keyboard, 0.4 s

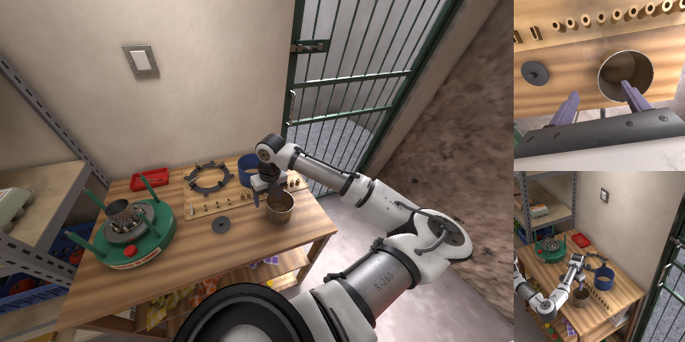R 39 493 379, 1 100 0, 92 -1 40, 76. Base. Camera 617, 0 68 73, 100 0 0

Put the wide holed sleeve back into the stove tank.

> a1 f5 x37
